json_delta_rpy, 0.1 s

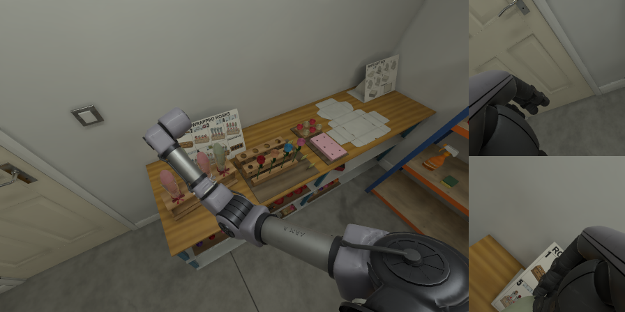R 703 -252 399, 0 -4 -100, 98 -21 1, 0, tips 15 39 124, 21 51 126, 5 51 125, -12 43 55, -28 40 51. L 476 359 253, 0 0 -100, -100 0 0, 96, tips 15 12 123, 26 -105 124, 5 -106 125, -16 -106 122, -40 -102 103. Base. Head -48 52. Camera 210 -56 944, 41 -46 -79, -74 -67 0

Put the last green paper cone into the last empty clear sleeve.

{"right": {"position": {"x": -0.4, "y": 0.4, "z": -9.8}, "grip": 0.01}}
